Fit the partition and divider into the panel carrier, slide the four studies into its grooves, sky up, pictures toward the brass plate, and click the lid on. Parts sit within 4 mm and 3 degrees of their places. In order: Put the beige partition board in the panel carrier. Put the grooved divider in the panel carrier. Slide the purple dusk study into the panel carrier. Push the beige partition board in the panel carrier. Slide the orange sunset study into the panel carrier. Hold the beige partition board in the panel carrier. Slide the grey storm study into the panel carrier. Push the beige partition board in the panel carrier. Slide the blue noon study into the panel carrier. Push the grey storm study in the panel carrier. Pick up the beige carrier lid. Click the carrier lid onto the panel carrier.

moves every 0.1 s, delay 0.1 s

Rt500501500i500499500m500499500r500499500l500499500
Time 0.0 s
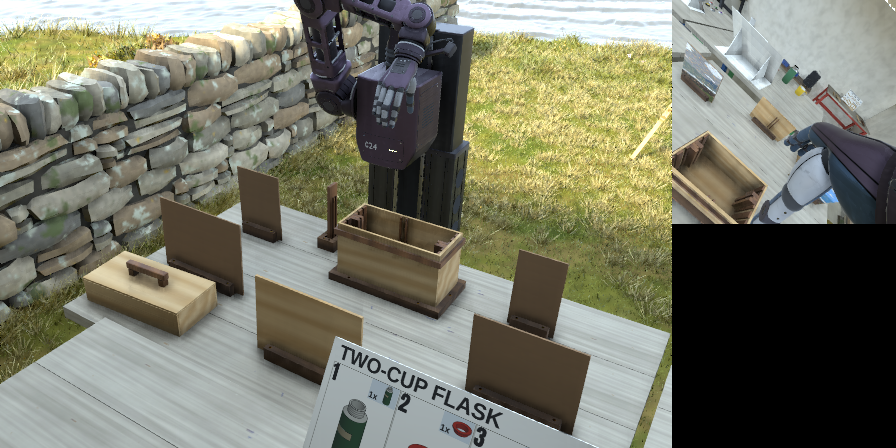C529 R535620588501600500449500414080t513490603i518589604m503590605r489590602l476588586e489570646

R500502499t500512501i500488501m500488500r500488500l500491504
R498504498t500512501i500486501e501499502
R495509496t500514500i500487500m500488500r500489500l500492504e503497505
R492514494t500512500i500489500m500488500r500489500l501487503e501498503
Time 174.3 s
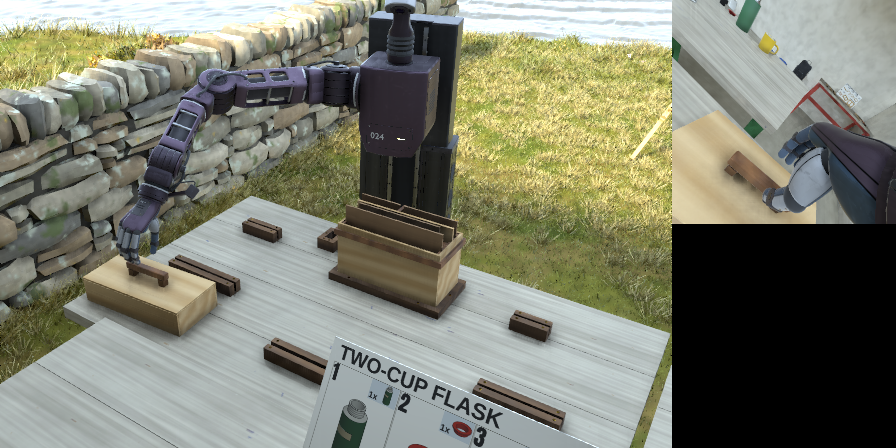C529 R399687555496600492453491412039t513513604i518565605m503565606r490566602l477568592e429627642

R501510501
R501514500500498500500
R501517500
R501516500500498501500
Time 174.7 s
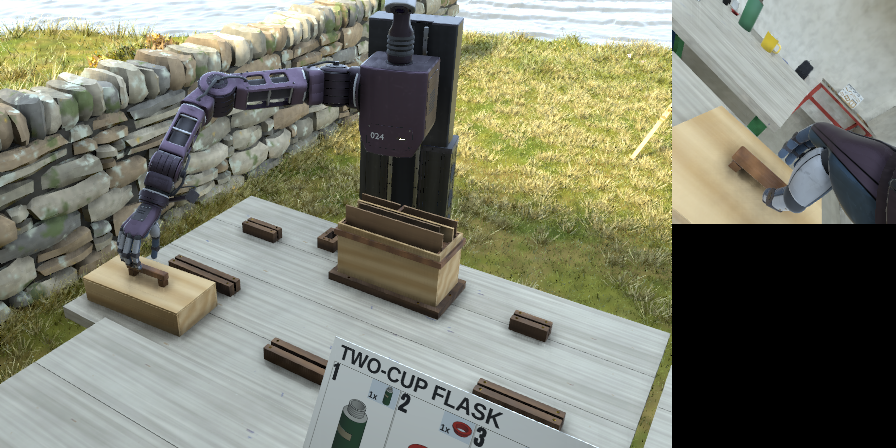C529 R399691555497600492455492411039t513513604i518565605m503565606r490566602l477568592e429629641

R502512500
R502507500499499500500
hold
R501500501
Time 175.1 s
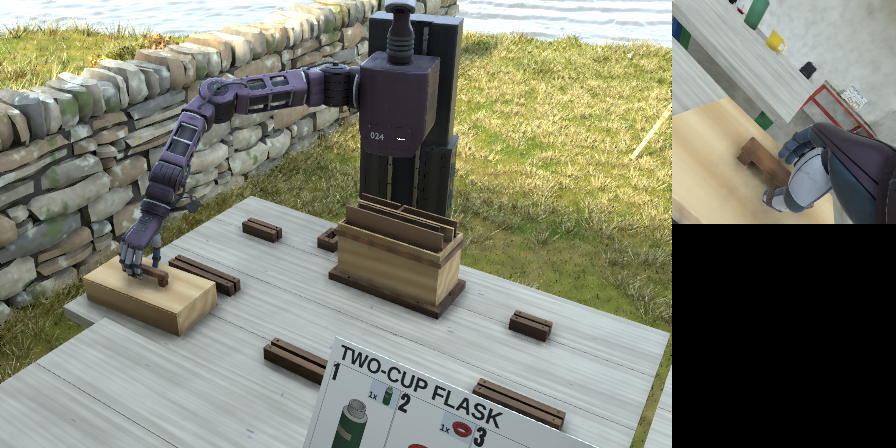C529 R399696555496600492457491410039t513513604i518565605m503565606r490566602l477568592e430632640

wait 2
R501499501
Rt500506500i500495500m500494500r500495500l500497500
hold
Rt500505500i500495500m500494500r500495500l499497500
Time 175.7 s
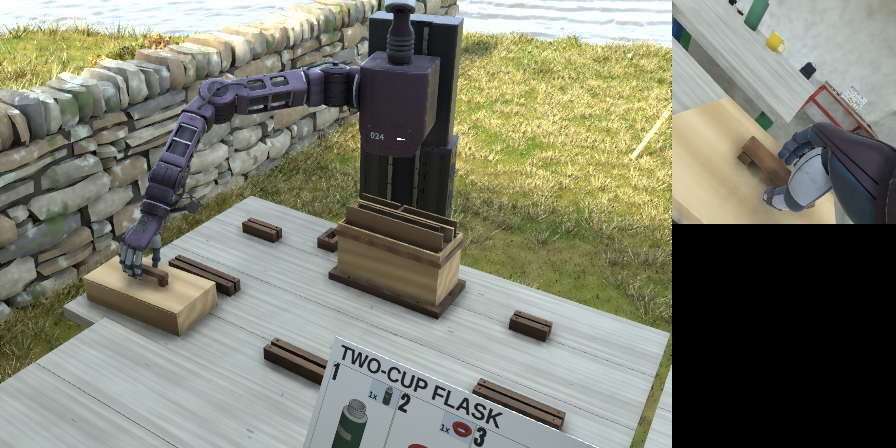C529 R399696555496600492457491410034t513516605i518562605m503562606r490563602l477566592e429632640

Rt500504500i500495500m500494500r500495500l499497500
Rt500504500i500495500m500494500r500495500l500497500
Rt500504500i500495500m500494500r500495500l500496500
Rt500504500i500495500m500494500r500495500l500496500
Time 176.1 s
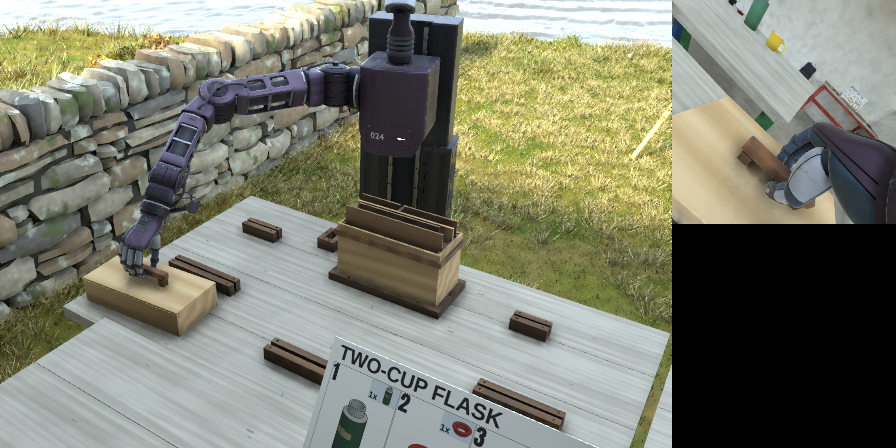C529 R399696555496600492457491410022t513521605i518556605m503555606r490557602l477563592e429632640

Rt500504500i500495500m500494499r500495500l500496500
Rt500504500i500495500m500494499r500495500l500495500
Rt500505500i500495500m500499500r500495500l500495500
Rt500501499i500499499m500499499r500493500l500492500
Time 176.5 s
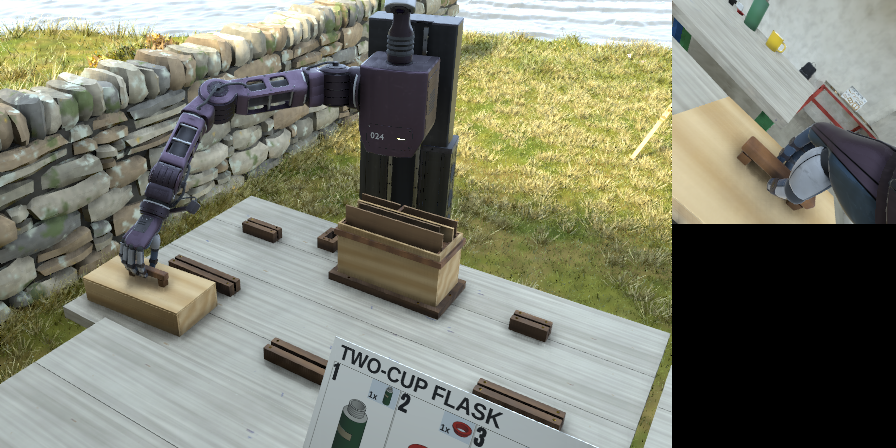C529 R399696555496600491457491410013t513524605i518551606m503550606r490551602l477557592e430632640

Rt502519493i499491496m500494497l500490500
Rt504535482i499482491m501489494r501494498
Rt507544471i499476488m501486493r501491496
Rt507543472l501496499
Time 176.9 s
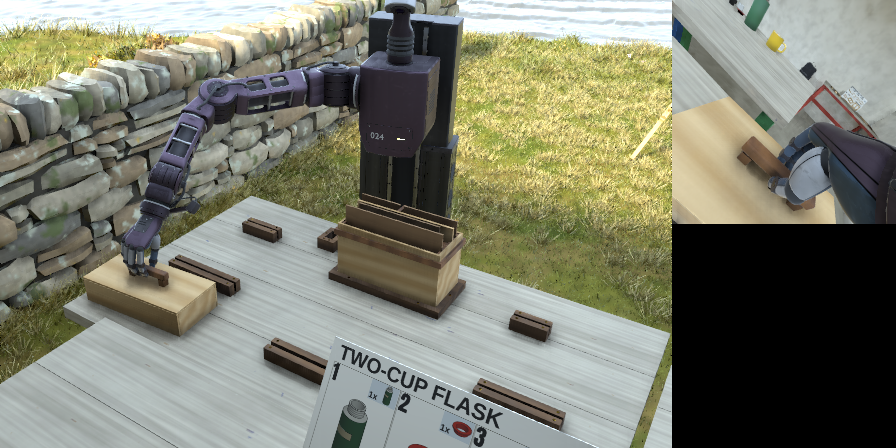C529 R399696555496600492457491410010t513526604i518549605m504549605r489548603l476548593e429632640

Rt506542472l501495498
Rl501496499
Ri499476487
Ri499475487l501499499
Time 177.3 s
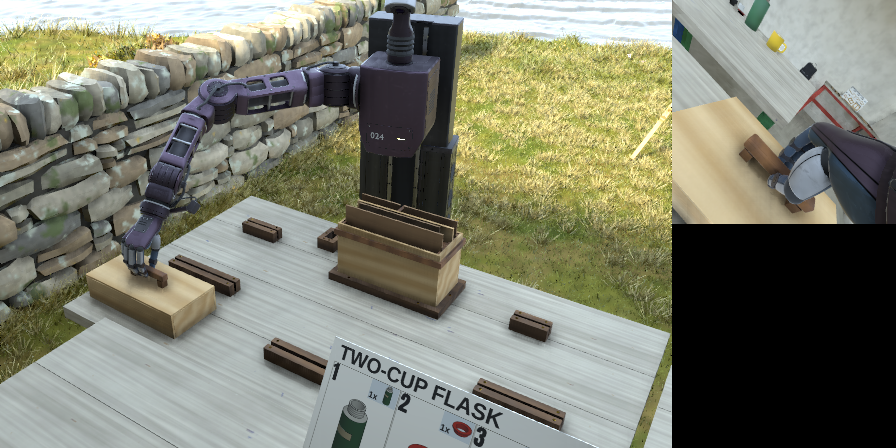C529 R399696555496600492457491410009t515527604i517550605m504549605r489547603l477546592e429632640

hold
hold
hold
R501498501
hold
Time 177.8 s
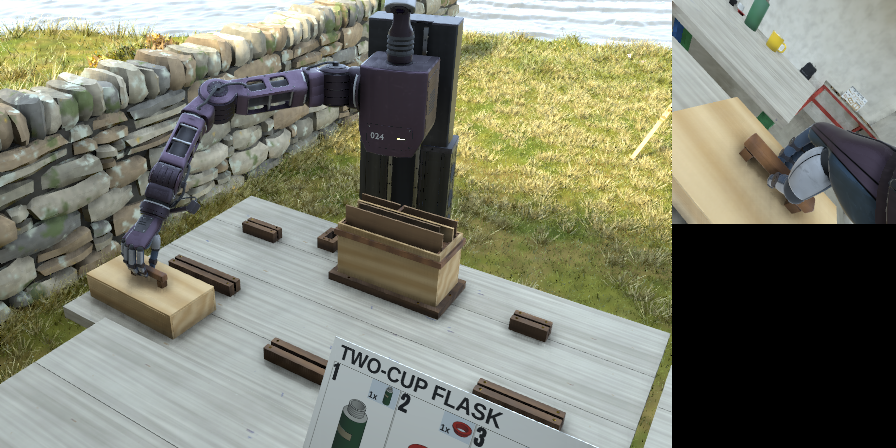C529 R399696555496600492457491410009t515527604i517550605m504548605r489546603l477546591e429632640

Rt503541473r502492496
hold
hold
R502496500
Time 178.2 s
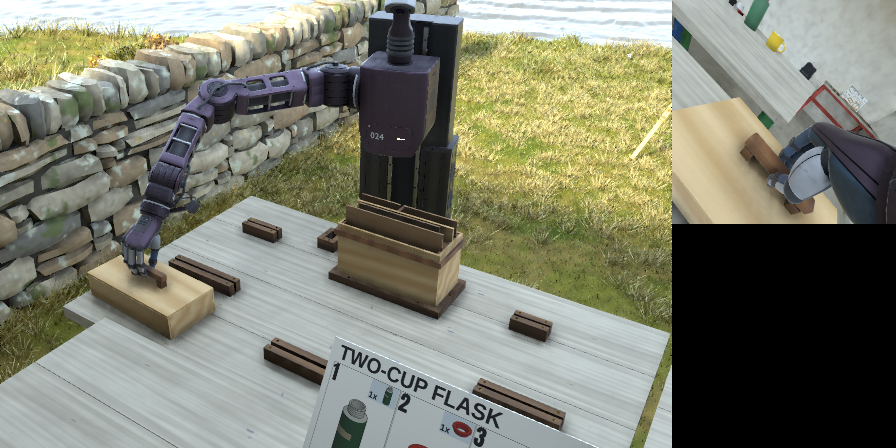C529 R399696555497600492457491410009t515528604i517550605m504548605r490546602l477545591e429632640

R502494500r500494497
R502491501
R501488501
R501484501
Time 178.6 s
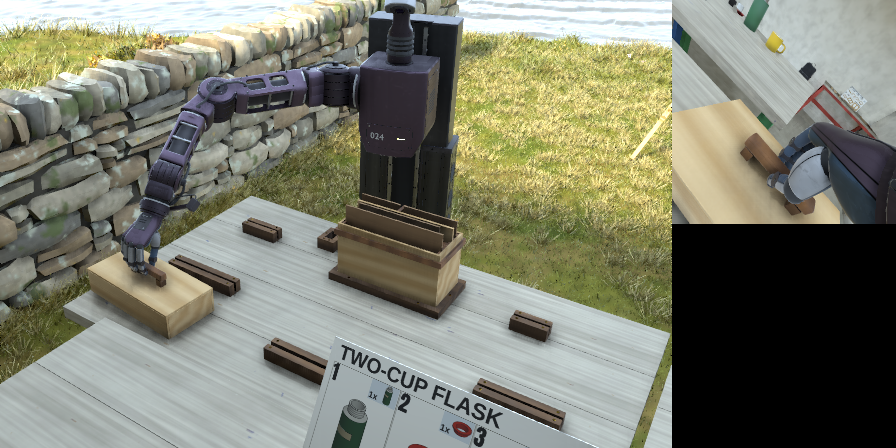C529 R399694555496600492457491410009t515528604i517550605m504548605r489546602l478545591e429631641

R502480500t502541474r501494497
R502477500
R503475501
R506474502
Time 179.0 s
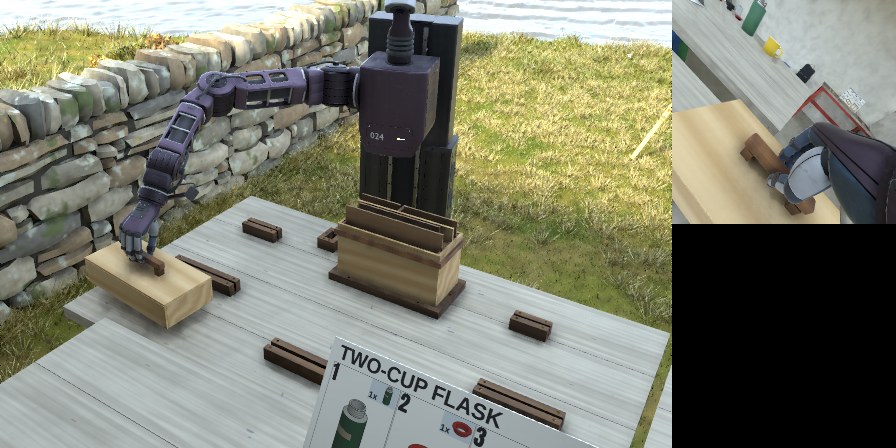C529 R399687555496600492457491410009t515527604i517550605m504548605r490546602l478545591e429628642

R511473501
R519474501
R527476502t501541474
R533479503500499500500e499485508
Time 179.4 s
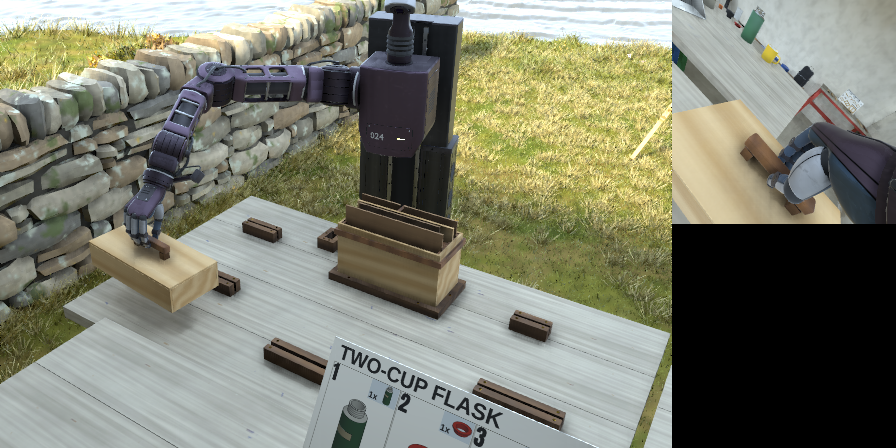C529 R404677555496600491457491410009t515527604i517550605m504548605r490546602l478545591e428623645

R537480503e501483505
R539481502501499500500e502485504
R539480502
R539480502500499500500
